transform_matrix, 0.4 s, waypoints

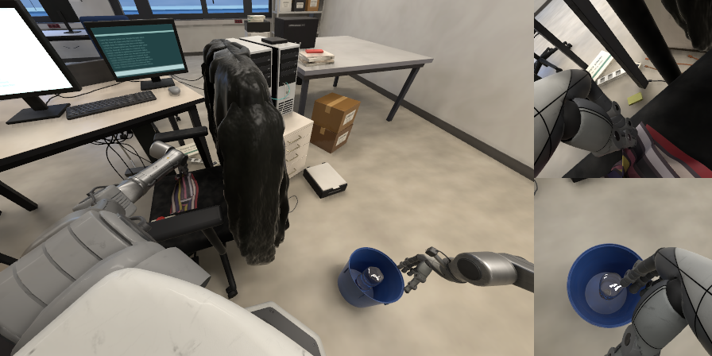R 540 -272 478, -44 27 -86, 88 -7 -47, 91, tips 10 -3 134, 25 105 136, 7 105 136, -11 105 132. L 486 803 493, -6 -5 -100, -74 -67 8, 0, tips 17 -45 135, 25 -52 135, 6 -51 135, -11 -52 131. Camera 122 44 1178, 59 37 -72, 53 -85 0
right matrix: 0.189 0.879 -0.438 0.540 0.961 -0.074 0.266 -0.272 0.201 -0.471 -0.859 0.478; gripper: 0.091; thumb: 0.010 -0.003 0.134; index: 0.025 0.105 0.136; middle: 0.007 0.105 0.136; ring: -0.011 0.105 0.132
left matrix: 0.670 -0.740 -0.058 0.486 -0.742 -0.668 -0.053 0.803 0.000 0.078 -0.997 0.493; gripper: 0.000; thumb: 0.017 -0.045 0.135; index: 0.025 -0.052 0.135; middle: 0.006 -0.051 0.135; ring: -0.011 -0.052 0.131

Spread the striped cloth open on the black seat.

right matrix: 0.189 0.879 -0.438 0.540 0.961 -0.074 0.267 -0.272 0.202 -0.471 -0.859 0.477; thumb: 0.010 -0.002 0.134; ring: -0.011 0.105 0.131
left matrix: 0.670 -0.740 -0.059 0.485 -0.743 -0.668 -0.054 0.802 0.001 0.080 -0.997 0.494; gripper: 0.031; thumb: 0.014 -0.025 0.134; index: 0.025 -0.075 0.136; middle: 0.006 -0.071 0.135; ring: -0.012 -0.076 0.132
